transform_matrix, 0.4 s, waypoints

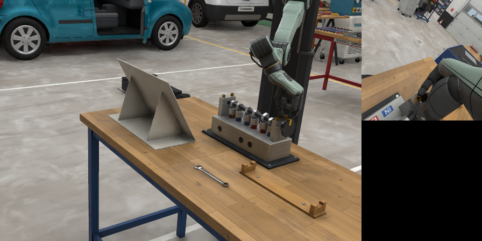R 763 6 1045, 0 0 -100, 27 96 0, 8, tips 19 36 148, 21 76 150, 8 52 89, -14 48 79. Base. Camera 2314 -58 1549, -92 -20 -35, -23 97 7
matrix: -0.963 0.268 0.000 0.763 0.268 0.963 -0.004 0.006 -0.001 -0.004 -1.000 1.045; gripper: 0.008; thumb: 0.019 0.036 0.148; index: 0.021 0.076 0.150; middle: 0.008 0.052 0.089; ring: -0.014 0.048 0.079
base: 0.000 0.000 0.000

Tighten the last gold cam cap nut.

matrix: -1.000 -0.024 -0.005 0.762 -0.024 1.000 -0.008 0.006 0.006 -0.007 -1.000 1.044; thumb: 0.020 0.037 0.148
